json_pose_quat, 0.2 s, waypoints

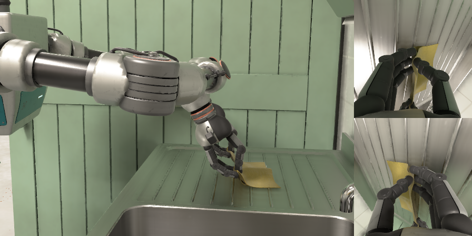R 635 -62 43, 49 -4 -87, -87 7 -49, 1, tips 0 -9 146, 23 2 146, 0 10 148, -23 3 147. L 647 131 43, 49 -4 -87, 87 -7 49, 1, tips 0 10 146, 23 -3 146, 0 -9 148, -23 -2 147. Base. Camera 435 -1210 380, 5 98 -18, 100 -5 1
{"right": {"position": [0.635, -0.062, 0.043], "rotation": [0.173, -0.654, 0.712, -0.187], "gripper": 0.001, "thumb": [0.000, -0.009, 0.146], "index": [0.023, 0.002, 0.146], "middle": [0.000, 0.010, 0.148], "ring": [-0.023, 0.003, 0.147]}, "left": {"position": [0.647, 0.131, 0.043], "rotation": [0.185, 0.711, 0.656, 0.173], "gripper": 0.001, "thumb": [0.000, 0.010, 0.146], "index": [0.023, -0.003, 0.146], "middle": [0.000, -0.009, 0.148], "ring": [-0.023, -0.002, 0.147]}, "base": [0.000, 0.000, 0.000]}

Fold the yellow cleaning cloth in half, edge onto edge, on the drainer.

{"right": {"position": [0.610, -0.059, 0.031], "rotation": [0.165, -0.656, 0.714, -0.181], "gripper": 0.000, "thumb": [0.000, -0.002, 0.143], "middle": [0.000, 0.005, 0.146], "ring": [-0.023, -0.002, 0.145]}, "left": {"position": [0.623, 0.133, 0.030], "rotation": [0.178, 0.713, 0.658, 0.166], "gripper": 0.000, "thumb": [0.000, 0.004, 0.143], "middle": [0.000, -0.003, 0.145], "ring": [-0.023, 0.001, 0.145]}, "base": [0.000, 0.000, -0.001]}
